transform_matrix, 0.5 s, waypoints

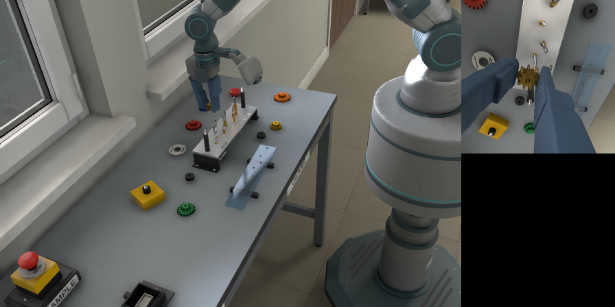R 498 353 159, -4 -1 -100, -98 -21 4, 25. Base. Camera -342 1108 858, 57 -55 -61, -73 -68 -8
matrix: 0.211 -0.977 -0.041 0.498 -0.978 -0.210 -0.012 0.353 0.003 0.043 -0.999 0.159; gripper: 0.025
base: 0.000 0.000 0.000

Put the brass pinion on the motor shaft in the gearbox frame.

matrix: 0.281 -0.959 -0.048 0.475 -0.960 -0.281 -0.010 0.378 -0.003 0.049 -0.999 0.147; gripper: 0.017
